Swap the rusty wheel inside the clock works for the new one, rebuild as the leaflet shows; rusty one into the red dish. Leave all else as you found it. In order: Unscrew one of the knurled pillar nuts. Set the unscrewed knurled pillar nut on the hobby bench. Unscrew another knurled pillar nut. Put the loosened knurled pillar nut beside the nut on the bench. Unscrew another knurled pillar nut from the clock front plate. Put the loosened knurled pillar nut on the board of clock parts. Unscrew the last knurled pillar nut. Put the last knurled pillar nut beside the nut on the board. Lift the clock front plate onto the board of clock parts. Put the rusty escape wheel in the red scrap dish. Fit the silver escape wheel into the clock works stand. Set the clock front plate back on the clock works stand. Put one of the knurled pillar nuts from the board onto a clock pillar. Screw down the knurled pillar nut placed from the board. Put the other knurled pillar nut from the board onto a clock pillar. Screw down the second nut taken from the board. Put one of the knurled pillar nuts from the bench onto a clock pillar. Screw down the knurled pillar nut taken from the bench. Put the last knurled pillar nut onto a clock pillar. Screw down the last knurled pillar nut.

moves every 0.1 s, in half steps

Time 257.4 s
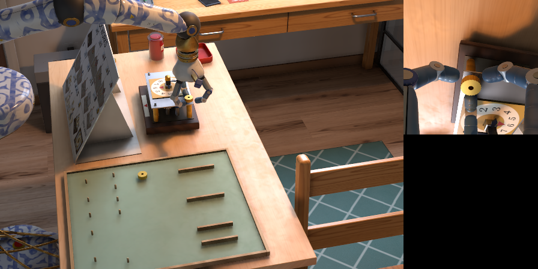C536 R486773665500600500401500512034t500476633i522513633m479513633e414683638

hold
R500500500
hold
Rt500506500i496497500m504497500
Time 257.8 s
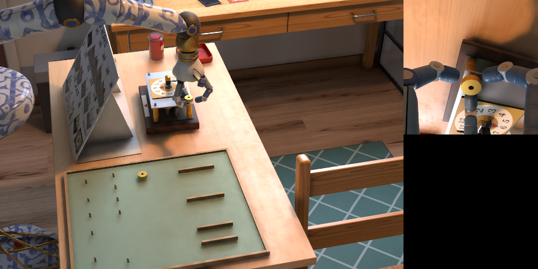C536 R486773665500600500400500507033t500476633i521513633m479513633e414684637

hold
Ri496497500m504497500
Rt500504500i495498500m505498500
Ri495498500m505498500
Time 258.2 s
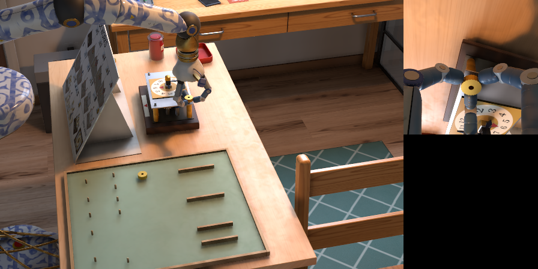C536 R486773665500600500400500507022t500482633i516510633m483510633e414684637

Rt500498500i495498500m500500499
R500500500500526500500t500500498i498499498m503498498
R500500500500574500500t500504496i494496495m507496495
R502500501498608499500t500508496i490495493m511493493e495492509
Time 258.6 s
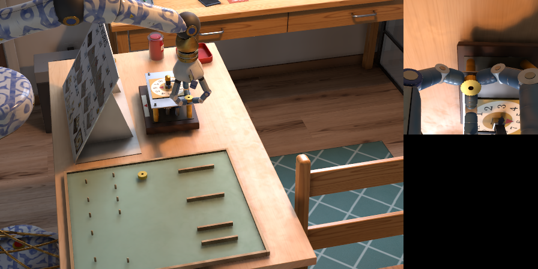C536 R486773665500600500409500542020t500483631i516507632m484510632e414683638

R500498500498618499500t500508496i488494492m512492492
R501498498500620500500i488495492
R503498500500620500500
R502496501500620500500
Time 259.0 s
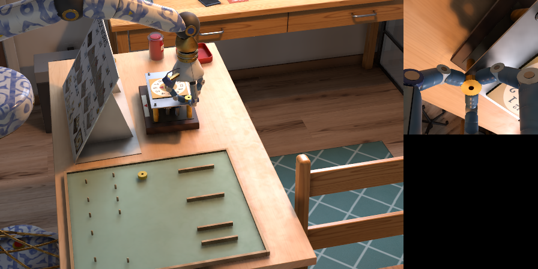C536 R486773664500600500476500597018t500484631i516506632m486510632e413681642

R502498501500620500500i488496492
R503498500500620500500i487497493
R501498498500620500500
R501498498500618500500
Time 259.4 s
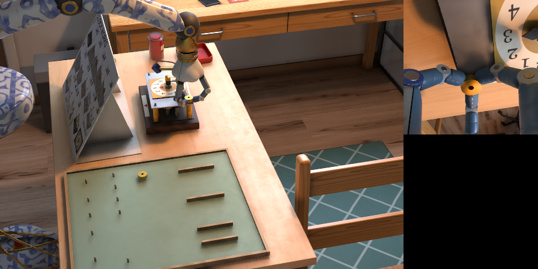C536 R486773664500600500561500579018t500483632i516506632m486510632e412680646

R503498500500618500500
R503498500500620500500
R501498498498622499500
R501498498498620499500
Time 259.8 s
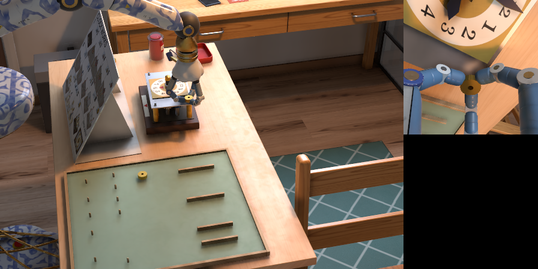C536 R486773664500600499600500501018t500483632i515506632m485509632e412679651

R501498498500620500500
R501498498500618500500
R500498497500620500500
R500498497500620500500i488498493m510493493
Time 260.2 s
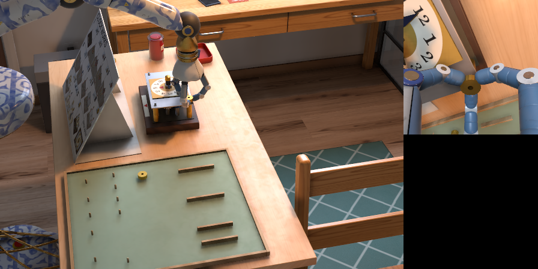C536 R485773665500600500563500423018t500483632i515506632m485509632e411679656

R500498497500618500500
R500498497498620499500
R500498497498620499500
R500498497500620500500
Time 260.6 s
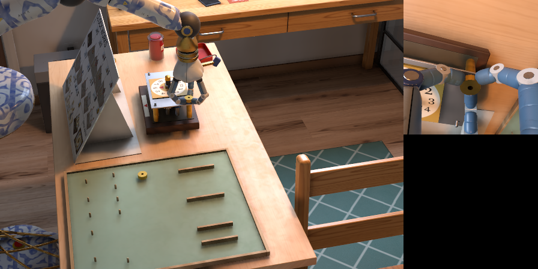C536 R486773665500600500479500402018t500483632i515507632m485509632e410680660

R498498499500620500500
R498498499498618499500
R498498499498618499500
R500498500500592500500
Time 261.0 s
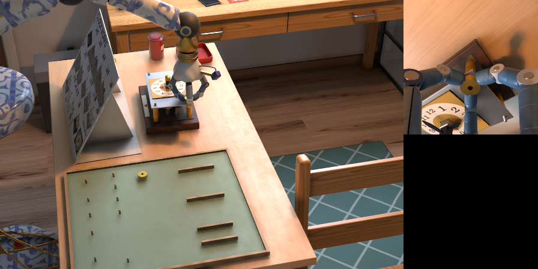C536 R486773664500600500412500453018t500483632i514507632m484509632e410681665

R500498500500546500500
hold
Rt500506496i490499494m510494493
Rt500504497i492500496m508495495
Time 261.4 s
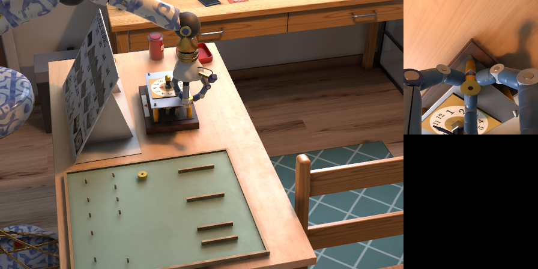C536 R486773664500600500407500464018t500483632i514508632m484509632e409682665

hold
R499498502
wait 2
R499498502t500502499i496499498m504497498
R499498502500490500500t500500501i499500500m501500500
R499498502500448500500t500499500i501500500m499500500
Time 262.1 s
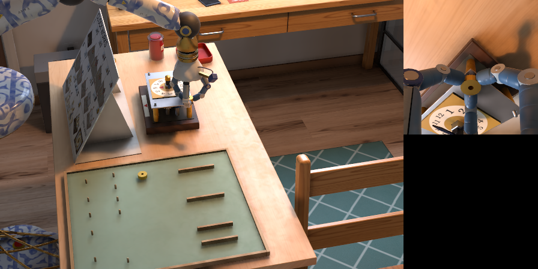C536 R486773665500600500408500461020t500483632i515508633m484510633e409682665

R499498502500404500500t500498500i501501500m499501500
R499498502500382500500t500498499i502501499m498501499
R497496500500380500500t500497499i502501499m498502499
R498496499500382500500t500495500i505503499m495503499
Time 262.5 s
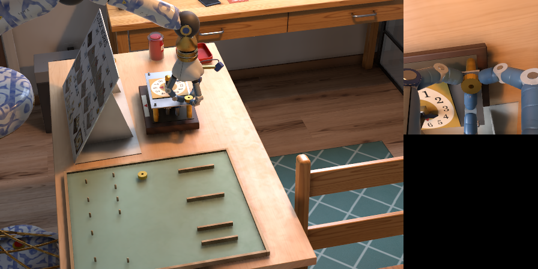C536 R485772665500600500464500407025t500480632i518510632m482511632e410680662

R500498500500382500500i505503500m497502500
R501500498500380500500
R501498498500380500500i501501501
R500498500500380500500
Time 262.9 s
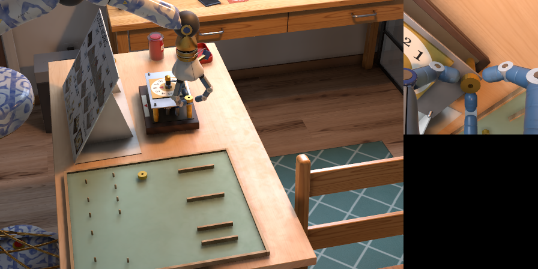C536 R485772664501600500551499414033t500476632i522513632m479512632e410678657

R500498500499382502500
R500500500500380503500
R500500500502380501500
R500500500500382500500
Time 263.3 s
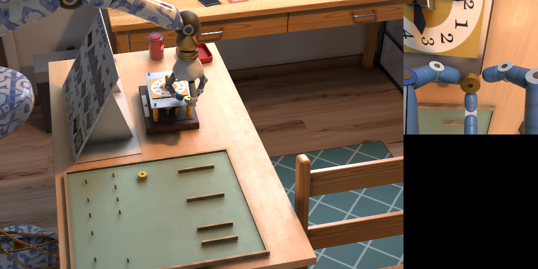C536 R486772664500600500599500485033t500476632i522513633m479512632e411679653

R500498500500382500500
R500500500500382500500
R500500500500380500500
R497500500500380500500
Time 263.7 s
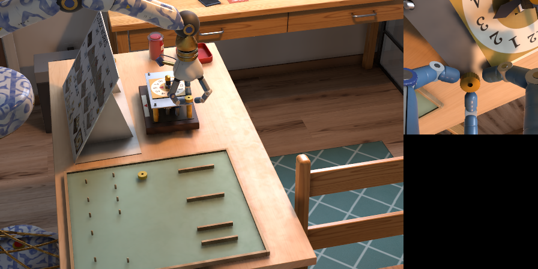C536 R486772665501600500573500568033t500476632i522513633m479512632e412679648

R498500499499382502500
R500500500499382502500
R500500500500382500500
R500500500500382500500
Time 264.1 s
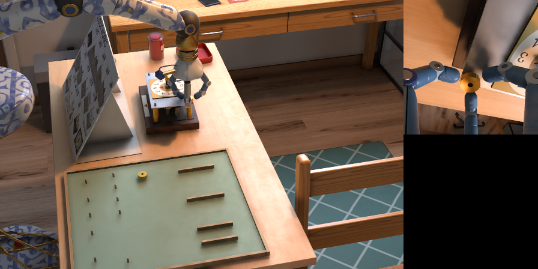C536 R486772665500600500492500600033t500476632i522513633m479512632e413680644

R500500500500382500500
R500500500500380500500
R500500500500382500500
R498502499500382500500
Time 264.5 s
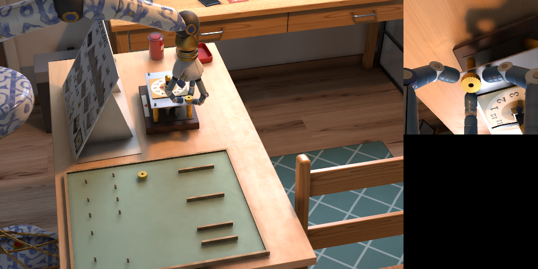C536 R486772665500600500418500557033t500476632i522513633m479512632e413682640

R500502500500388500500
R501500498500430500500
R500500500
hold
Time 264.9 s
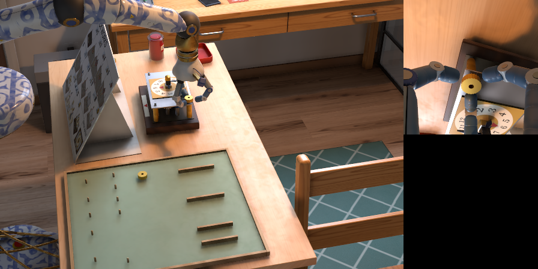C536 R486773665500600500400500507033t500476632i522513633m479512632e414683637

hold
R500500500500500500500
hold
Rt500505500i495497499m504497500
hold
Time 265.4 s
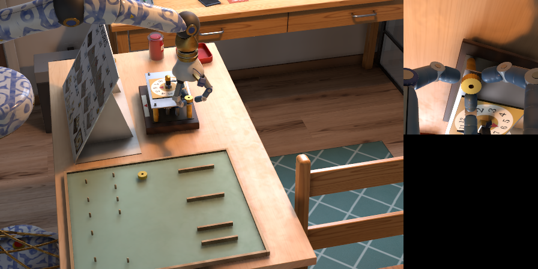C536 R486773665500600500400500507029t500478632i520511633m480511632e414683637

Ri495497500
Rt500503500i496498500m504498500
Ri496498500m504498500
Rt500503500i500499500m504498500
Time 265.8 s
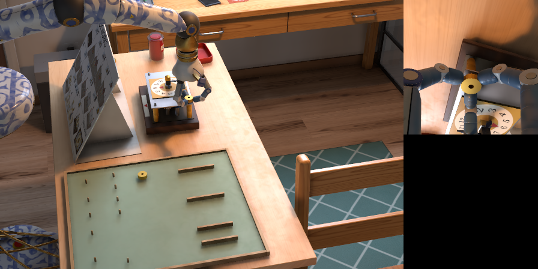C536 R486773665500600500400500507021t500481632i516509633m484509633e414683637

R500500500500528500500t500500499i498498498m502499498
R500500500500574500500t500503497i493496495m506497495
R500500500500608500500t500506496i489494493m509494493
R500500500500618500500t500507496i488494492m510493493e498494512
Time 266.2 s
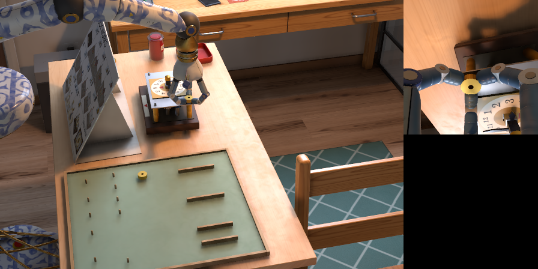C536 R486773665500600500421500561019t500482631i516508632m485509631e413682640

R500498500500618500500i488495493
R502500501500618500500
R502500501500620500500
R500498500500620500500
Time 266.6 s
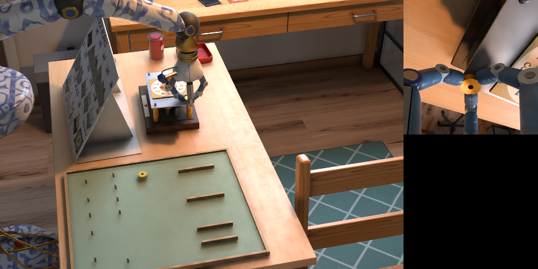C536 R486773665500600500498500600019t500482631i515507632m486509631e413681643

R500500500500620500500i488497493
R500500500500620500500
R500500500500620500500
R500500500500620500500
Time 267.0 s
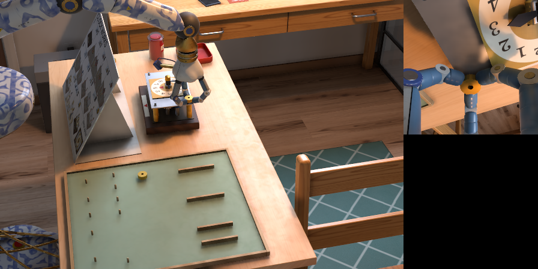C536 R486773664500600500577500564018t500482631i515507631m485509631e412679648

R500498500500620500500
R500498500500620500500
R500500500500618500500
R500500500500618500500
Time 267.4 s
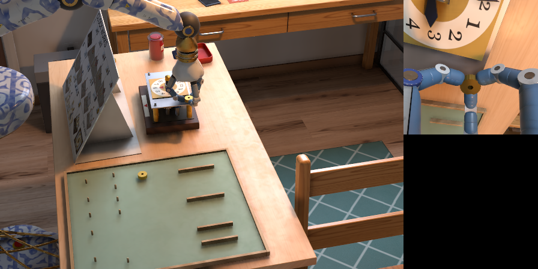C536 R486773664500600500598500479018t500482631i515508631m485509631e412679652

R500498500500620500500
R500498500500620500500
R500500500500620500500
R500500500498620499500
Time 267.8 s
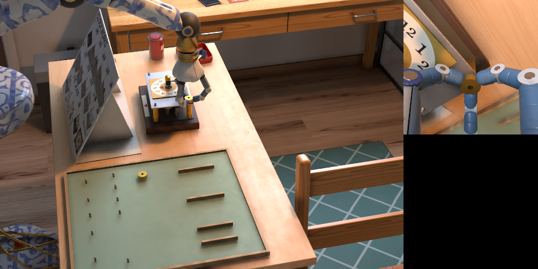C536 R485773664499600500544500410018t500482631i515508631m485509632e411680657

R500500500498620499500i489497494m509493493
R500500500500620500500
R500500500500618500500
R500500500498618499500
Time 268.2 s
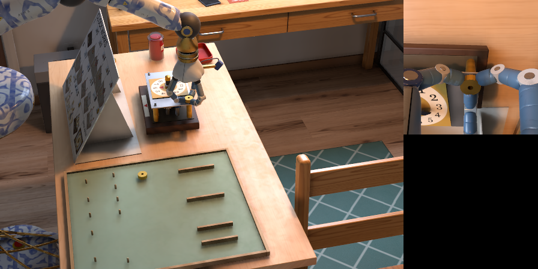C536 R486773665499600500457500410018t500482631i514508631m484508632e410681661

R500500500498620499500
R500500500500618500500
R500500500500594500500
R500498500498544499500
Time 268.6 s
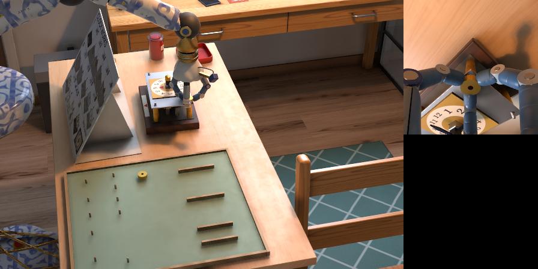C536 R486773665500600500407500462018t500483631i514508631m484508631e410682665

hold
R500500500500500500500
hold
Rt500503498i494498497m505496497
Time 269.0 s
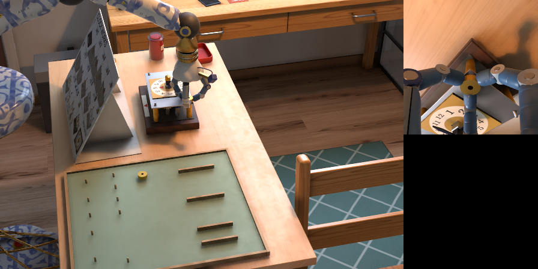C536 R486773665500600500407500463019t500482631i514508631m484508631e409682666

R499500502500498500500t500501500i499500500m501500500
R499500502500470500500t500499500i501500500m499500500
R499500502500424500500t500498500i501501500m499501500
R499500502500392500500t500498500i501501500m498501500
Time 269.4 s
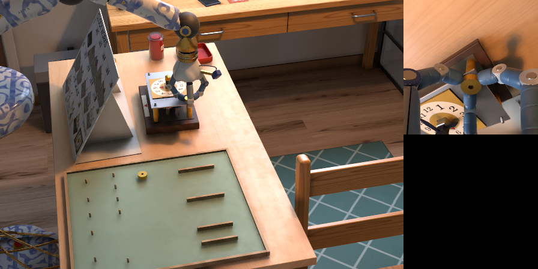C536 R485773665500600500427500432023t500480632i516510632m483509632e410681665

R500498500500382500500t500497500i502501500m498502500
R500496500500380500500t500496500i505502499m496503500
R500496500500380500500i506502499
R500496497500380500500t500498501i504502500
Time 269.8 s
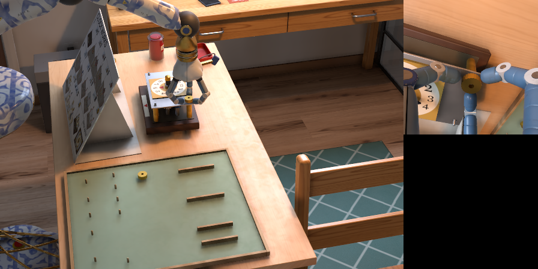C536 R485773665500600500508500400032t500477632i521512632m479512632e410679660

R501498498500380500500t500499501
R500500500500382500500i500500501
R500500500500380500500
R500498500500382500500
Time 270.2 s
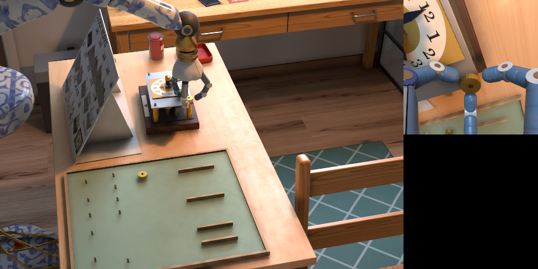C536 R485773664500600500576499435033t500476633i522512632m479512632e411678656

R500498500499380502500
R500500500499382502500m500500501
R500502500500382500500
R500500500502380501500
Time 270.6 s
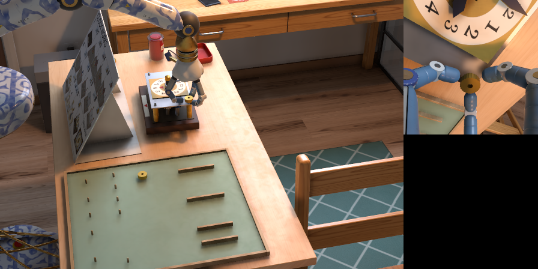C536 R486773664501600500596500529033t500476633i521512633m478512633e412679651

R500498500500382500500
R500500500500380500500
R498500499500380500500
R498500499499380502500
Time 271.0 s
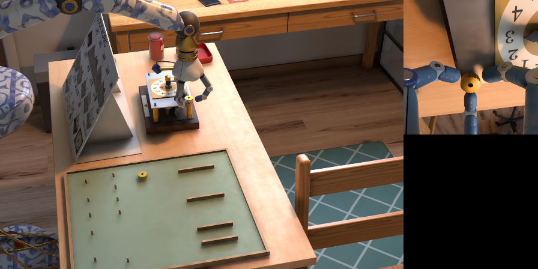C536 R486773665501600500547500588033t500476633i521512633m478512633e412679646

R498500499499382502500
R499500502500382500500
R500498500500380500500
R500500500500380500500
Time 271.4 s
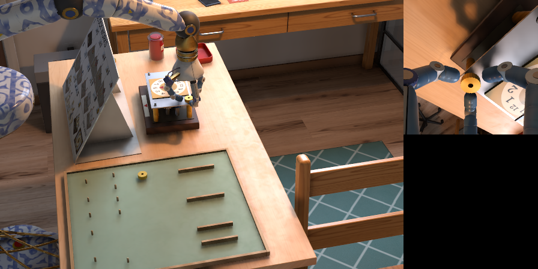C536 R486772665500600500450500587033t500476633i521512633m478512633e413681642

R500502500500382500500
R500502500500382500500
R500502500500382500500
R500502500500408500500
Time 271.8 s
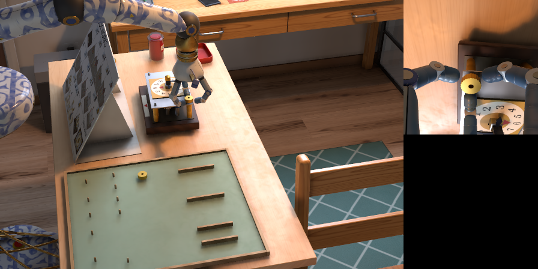C536 R486773665500600500404500527033t500476633i521512633m479512633e414683638

R500502500500454500500m500501500
hold
hold
hold
hold
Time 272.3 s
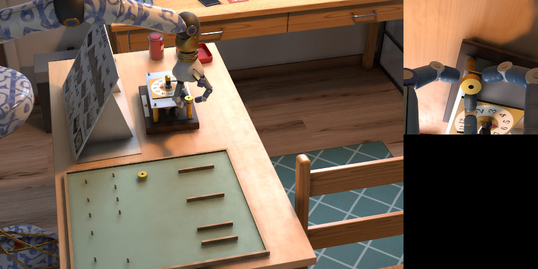C536 R486773665500600500400500507033t500476633i521512633m479512632e414683638

hold
R498502499
Rm499501500
R500502500
Rm499502501
hold
R500500500t500505500i496498500m503498501
R500498500
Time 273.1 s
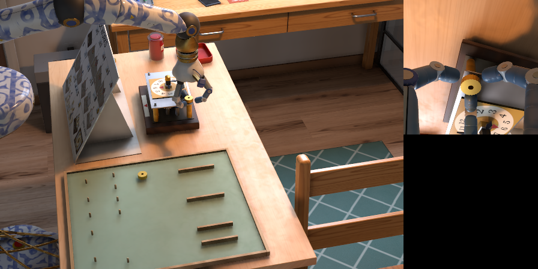C536 R486773665500600500400500507032t500477633i521512633m479512632e414683637

Ri496498500m504498500
Rt500503500i496497500m504497500
Rt500503500i496497500m504497500
Rt500503500i496497500m502499500
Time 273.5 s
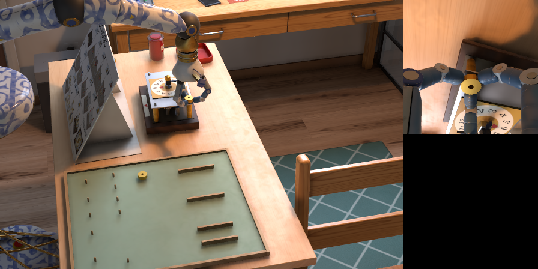C536 R486773665500600500400500507022t500481633i516509633m483509633e414683638

R500500500500526500500t500500499i498499498m502499498e500502497
R500500500500574500500t500503497i494497495m507496495
R500500500500608500500t500505496i491496494m509495494
R499498502500618500500t500506496i491496494m509494494
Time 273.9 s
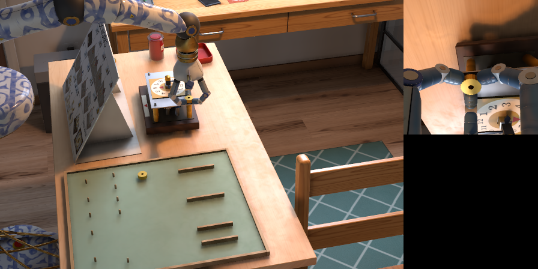C536 R486773665500600500415500552020t500482632i516508632m485509632e414683639

R500498500500618500500t500506496i490495494m509494494
R500498500500618500500t500507496i489495493m510494493
R500498500500618500500
R500498500500618500500
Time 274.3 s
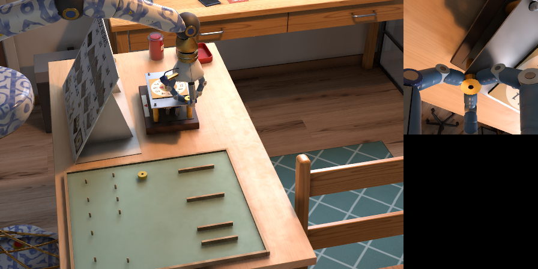C536 R486773665500600500487500599019t500482632i515508632m485508632e413681643

R500498500500620500500
R500498500500620500500
R500498500500620500500
R500498500500620500500
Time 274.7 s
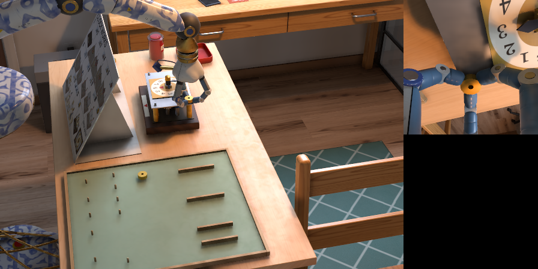C536 R486773664500600500569500572019t500482632i515508632m485508632e412680647

R500498500500606500500
R500498500500582500500
R500498500500566500500
R500498500500560500500
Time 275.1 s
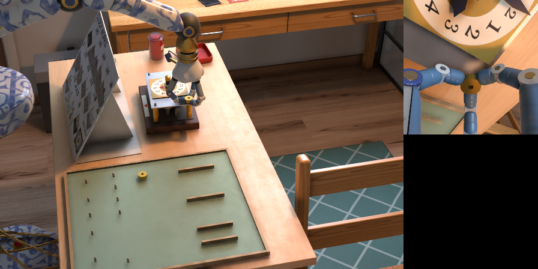C536 R486773664500600500599500513019t500482632i515508632m485508632e412679651

R500498500498558499500
R500498500498558499500
R500498500500558500500
R500498500500558500500
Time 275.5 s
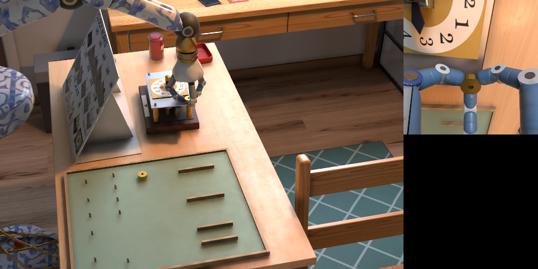C536 R486773664500600500595500470019t500482632i515508632m485508632e411679653

R500498500500560500500
R502498501500560500500
R502498501500558500500t500505497i491496494m508496495
R500496500500558500500t500506496i490496493m509495494
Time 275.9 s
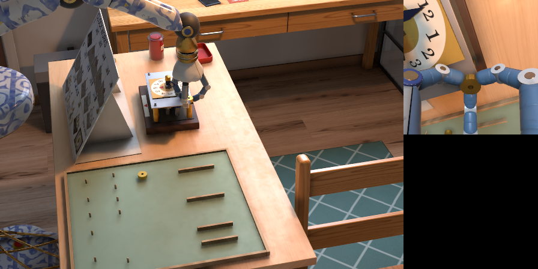C536 R485773664500600500573500431019t500482632i515508632m485508632e411679656

R500496500500560500500t500507496i489495493m510495494
R502498501500560500500
R502498501500560500500i489496493m509494494
R502498501500560500500
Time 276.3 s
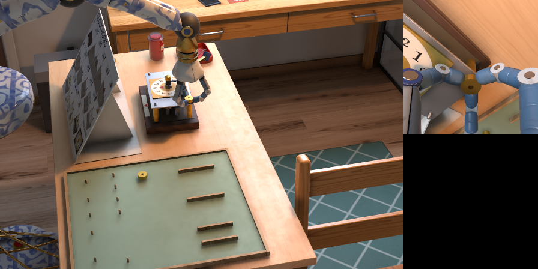C536 R485773665500600500535500406019t500482632i515506632m486510632e411680658

R500498500500558500500
R500498500498558499500t500504498i492501496m505493496
R500498500498560499500m505492496
R498498499500560500500i491502496m504491495
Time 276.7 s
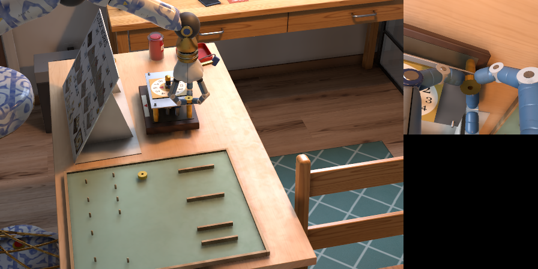C536 R486773665500600500492500400018t500483632i516505632m486511632e410680661

R497498500500552500500m505490495
R497498500500536500500t500505497i489501495m506489494
R500498500500490500500i488501494m506489493
Ri488502494m506488493
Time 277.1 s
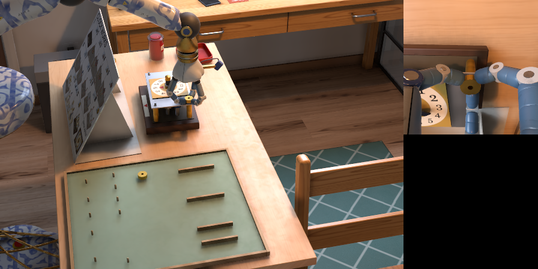C536 R486773665500600500472500404018t500483632i515505632m486511632e410681661

hold
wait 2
Rt500504498i493499497m506493496
Rt500501499i498500499m502498499
Rt500499500i500501500m499500500
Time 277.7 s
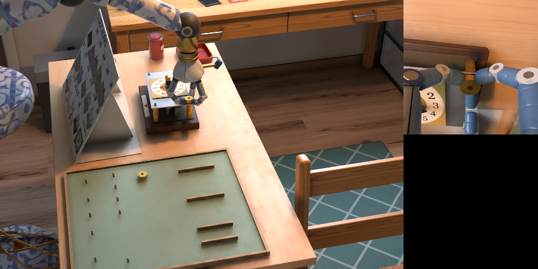C536 R486773665500600500476500403019t500483632i515505632m485511632e410681661

Rt500498500i501501500m499500500
Rt500498500i501502500m498500500
R498500499t500497499i501502499m498500499
Rt500495500i505505499m495502499
Ri506506500m495502500
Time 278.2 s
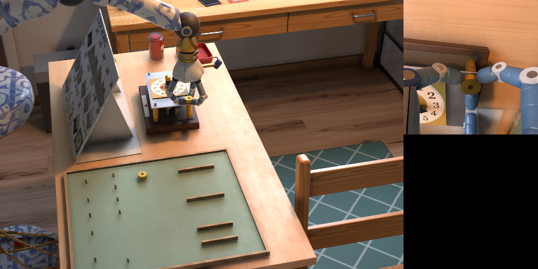C536 R485773665500600500476500403026t500479631i518508632m482512632e410680661

Rt500497501i504505501
Rt500498501m498500501
R500494500
R500474500
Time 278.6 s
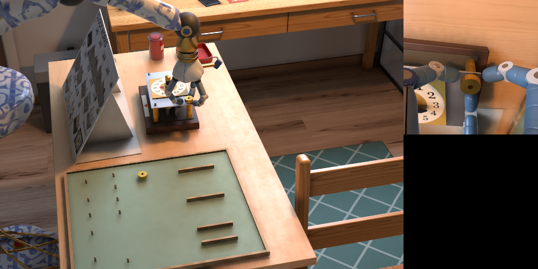C536 R485773665500600500476500403034t500475632i522513632m478513633e410680661

R501456490500494500500
R502458457500468500500
R505472426500440500500
R502490405500426500500
